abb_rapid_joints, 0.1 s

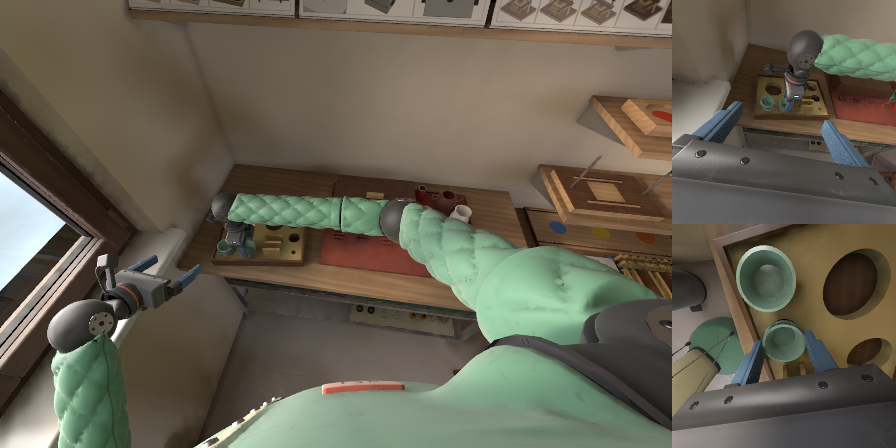R joints 52 8 -81 79 52 -86 -7, 709 177 63, 0 0 -100, 97 -24 0, 55. L joints -20 12 15 141 43 -67 -23, 532 297 286, 78 -37 -50, -43 -90 0, 110. Torso joints 915. Base. Head -13 52. Camera 134 -13 866, 59 -14 -79, -22 -97 0
T_ROB_R: MoveAbsJ [51.9,7.7,-80.6,78.8,52.2,-85.7,-6.8], vmax, fine, tool0;
T_ROB_R: g_MoveTo 54.8;
T_ROB_L: MoveAbsJ [-20.2,11.8,14.6,141.0,42.6,-66.8,-23.4], vmax, fine, tool0;
T_ROB_L: g_MoveTo 110.0;
Set_torso [914.7];
Set_base [0.0,0.0,0.0];
Set_head [-12.9,52.1];

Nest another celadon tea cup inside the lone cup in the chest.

T_ROB_R: MoveAbsJ [51.9,7.8,-80.6,78.6,52.2,-85.6,-6.9], vmax, fine, tool0;
T_ROB_R: g_MoveTo 51.4;
Set_head [-12.8,52.0];
